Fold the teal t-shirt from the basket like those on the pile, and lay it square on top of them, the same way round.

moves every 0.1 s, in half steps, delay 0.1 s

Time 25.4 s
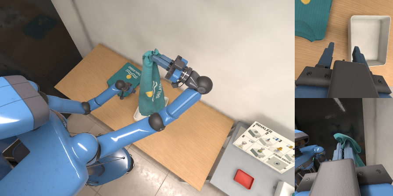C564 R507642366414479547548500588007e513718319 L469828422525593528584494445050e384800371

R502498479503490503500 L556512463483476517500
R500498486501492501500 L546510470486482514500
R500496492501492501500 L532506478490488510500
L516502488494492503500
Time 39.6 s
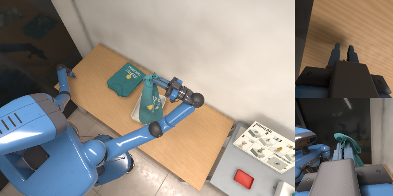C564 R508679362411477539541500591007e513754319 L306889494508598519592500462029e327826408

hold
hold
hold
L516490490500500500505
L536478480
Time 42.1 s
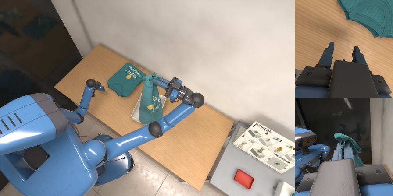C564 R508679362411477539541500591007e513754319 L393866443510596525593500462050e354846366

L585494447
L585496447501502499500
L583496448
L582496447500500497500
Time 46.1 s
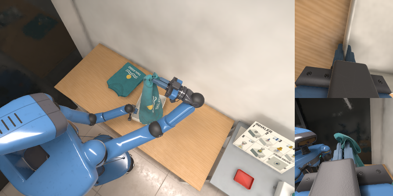C564 R508679362411477539541500591007e513754319 L469887399512595528592500462008e385838361

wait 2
L490500496500502500500
L480500491
L468500487500504500500
L459502484500504500500
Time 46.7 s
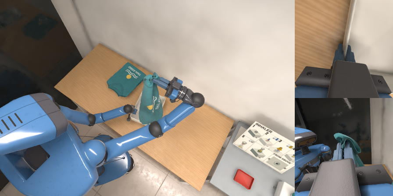C564 R508679362411477539541500591007e513754319 L467887397512595528592500461008e383840361

L459502481500504500500
L459502481500504500500
L458504482500506500500
L457504483500506500500
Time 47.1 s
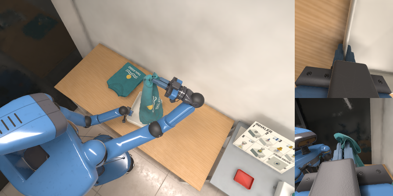C564 R508679362411477539541500591007e513754319 L458887393514595527590500457008e374843358

L455504482500504500500
L454506483500504500500
L454506486500504500500
L454506486500504500500
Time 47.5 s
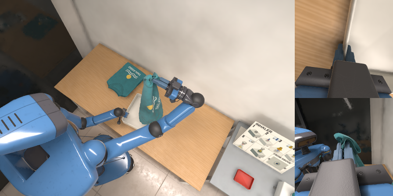C564 R508679362411477539541500591007e513754319 L448887390515595527588500453008e365846355

L454506486500504500500
L454506486500504500500
L455506488500504500500
L455506488500506500500
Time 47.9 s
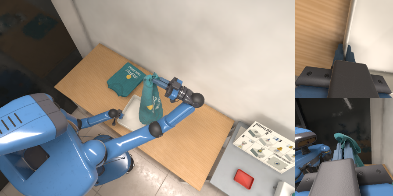C564 R508679362411477539541500591007e513754319 L438887387516595526587499451008e355848353

L454506489500506500500
L452506490500504500500
L452506490500504500500
L452504490500504500500
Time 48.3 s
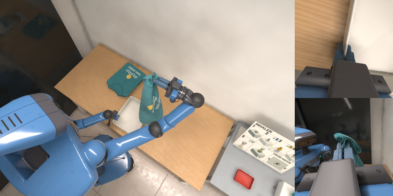C564 R508679362411477539541500591007e513754319 L429887384517595526585500447008e345848350

L454506489500504500500
L456506489500504500500
L463506493500504500500
L473504498
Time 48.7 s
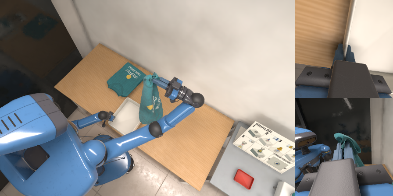C564 R508679362411477539541500591007e513754319 L419887382518595525583499444008e334847348

L484504498
hold
hold
hold
L499504501500500500532
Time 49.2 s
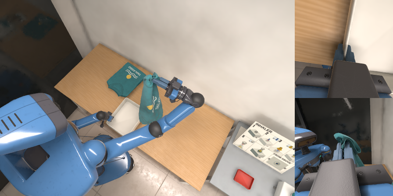C564 R508679362411477539541500591007e513754319 L417887382517595525583500444008e331847347

hold
hold
hold
hold
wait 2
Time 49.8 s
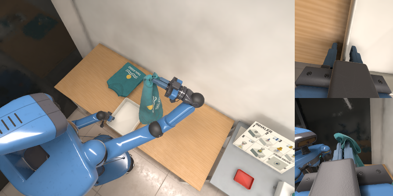C564 R508679362411477539541500591007e513754319 L417888382517595525583500444040e331847347

hold
hold
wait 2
L499480496
L497454494
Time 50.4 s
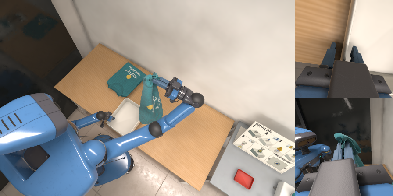C564 R508679362411477539541500591007e513754319 L417887382517595525583500444040e331847347

L496428493
L496410496501502499500
L500412500506510494500
L503424506509518489500
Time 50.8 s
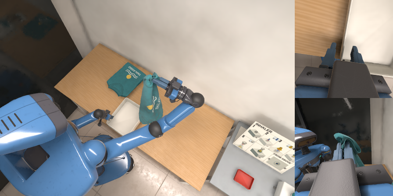C564 R508679362411477539541500591007e513754319 L416871381519595526582499442040e333847348

L507438516510524485500
L511450526512528483500
L513456534512528483500
L516458540512528483500
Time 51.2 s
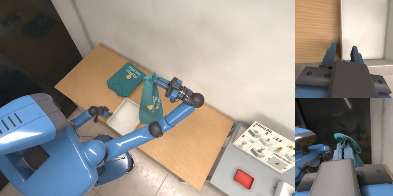C564 R508679362411477539541500591007e513754319 L418858385535589528569496428040e333847347

L519460543513528482500
L519462546513528482500
L519462546513528482500
L522462546513528482500
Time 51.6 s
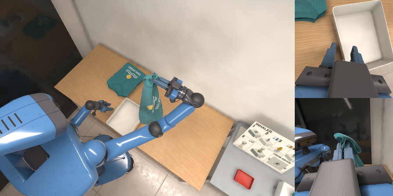C564 R508679362411477539541500591007e513754319 L422849395553581526551495414040e335847344

L523464544513528482500
L522464543510528482500
L523460542510528482500
L525458537512528483500
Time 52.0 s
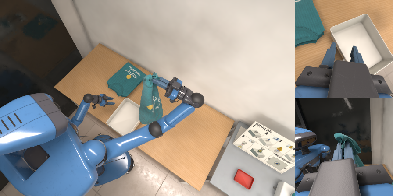C564 R508679362411477539541500591007e513754319 L427841404568571519530497405040e342848347

L525454529507528482500
L525452523502528482500
L525452520499528482500
L526450519496530482500
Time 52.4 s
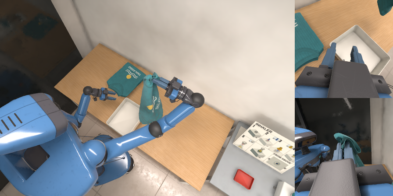C564 R508679362411477539541500591007e513754319 L433831411580560506508498400040e350848356

L529448516495530483500
L529448513495530483500
L529448511495532483500
L528446512496530482500
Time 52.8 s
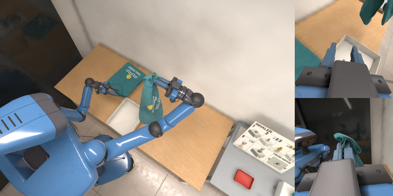C564 R508679362411477539541500591007e513754319 L440820414586548484484495401040e358845370

L528444512496530482500
L528444509496530482500
L529442511495530483500
L529442511496530484500
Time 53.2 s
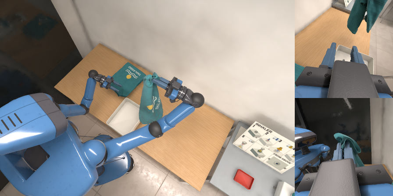C564 R508679362411477539541500591007e513754319 L446807417585536462461495408040e365839384

L532442508498530483500
L531444506496530482500
L524452505495524486500
L515466505497516491500
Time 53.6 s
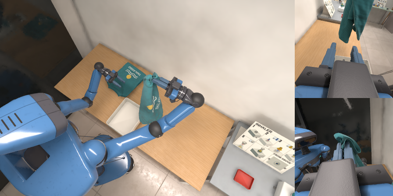C564 R508679362411477539541500591007e513754319 L453795418578524442441499419040e373831397

L507482502500508494500
hold
L499498499
hold
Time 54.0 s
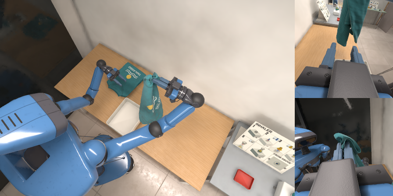C564 R508679362411477539541500591007e513754319 L454792419576521438436501423040e376827401

hold
L500500500500500500540
L500498500500500500540
L499498499500500500540
L499500499500500500540
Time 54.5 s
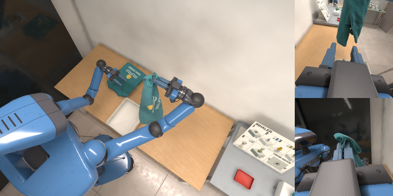C564 R508679362411477539541500591007e513754319 L455792419576521438436501423047e376827401

L499500499500500500540
hold
hold
hold
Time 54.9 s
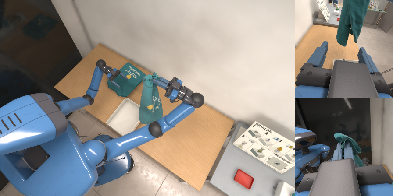C564 R508679362411477539541500591007e513754319 L454792419576521438436501423083e376827400

hold
hold
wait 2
R490498498500498500500 L494484500
R480498500500496500500 L489466503499502499500
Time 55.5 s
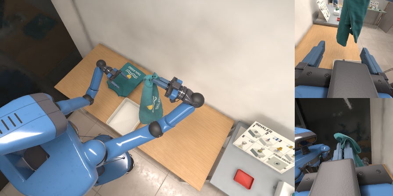C564 R508679362411477539540500591007e513754319 L454791419576521438436500423094e376827400

R470498501500494500500 L483446502497504497500
R463498502500492500500 L479432504497506497500
R458498502500490500500 L477426502499506499500
R458498502500490500500 L479426498497506497500
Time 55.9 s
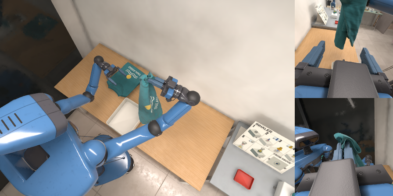C564 R501679362409477535536500593007e512757321 L451779420574519435434500425094e378823405

R456498500500490500500 L480424497497506497500
R455498496500490500500 L483422497497506497500
R453498498500490500500 L486422497497506497500
R453500498500490500500 L487420495497506497500
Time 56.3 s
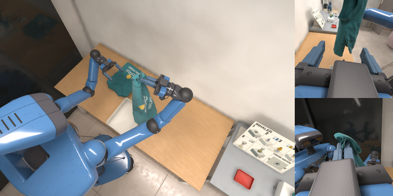C564 R491679363407478528529500596007e510760326 L447762419571516432431500428094e380815413

R452498499500490500500 L489420494497508497500
R453498500500490500500 L490422493497508497500
R453500500501488501500 L490422490497508497500
R453502498501488501500 L492422486497510497500
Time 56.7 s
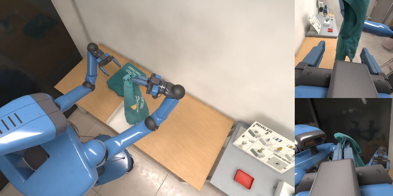C564 R481679363405478521522500598007e507763331 L444745418568514428427500432094e383804420

R451500497500488500500 L493422484497510497500
R451498497500490500500 L495422486497508497500
R449498499500490500500 L495422483497508497500
R451498497500490500500 L498426480497510497500
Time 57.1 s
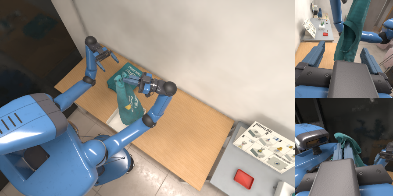C564 R470679363403478513513500599007e503766336 L443728415562511423422500437094e387792425

R460498496501490499500 L499438484497508497500
R475498497 L499454490497504497500
R487498498501496501500 L499476493
L499492496
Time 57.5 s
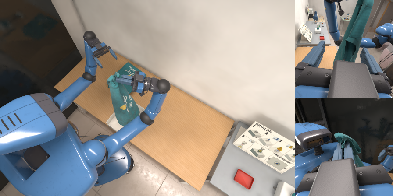C564 R463679362403478508508500600007e500767341 L443716412559509420419500441094e390781427

R500500500500500500500
hold
R499498499 L500500500500502500500
hold
